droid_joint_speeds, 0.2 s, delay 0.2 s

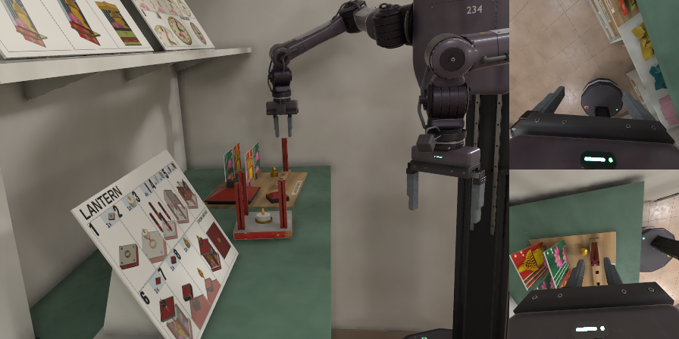R joints 73 130 -101 91 -66 10 18, 78 -672 164, 0 0 -100, -56 83 0, 36. L joints 83 33 -92 88 -84 -6 145, 503 143 160, 0 0 -100, 0 -100 0, 110. Torso joints 830. Base. Camera 1336 541 479, -65 -72 -25, -73 68 -7

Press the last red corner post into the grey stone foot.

[0.06, -0.07, -0.20, -0.04, 0.16, -0.04, 0.02, 0.68, 0.00, 0.00, 0.00, 0.00, 0.00, 0.00, 0.00, 0.00, 0.000, 0.000, 0.000, 0.00]
